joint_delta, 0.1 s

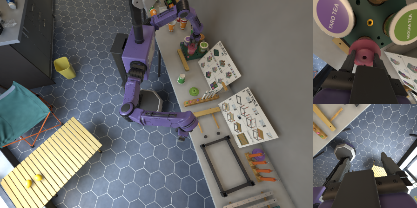R joints 169 81 33 82 -23 -149 58, 412 -573 432, 0 0 -100, 0 -100 0, 94. L joints 127 2 -28 97 46 -45 32, 482 425 149, 0 0 -100, 92 -38 0, 54. Torso joints 834. Base. Camera 306 -788 1264, -7 40 -91, 99 17 0

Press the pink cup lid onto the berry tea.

R498500501500499503498500 L499501501501500503498491 B500500500
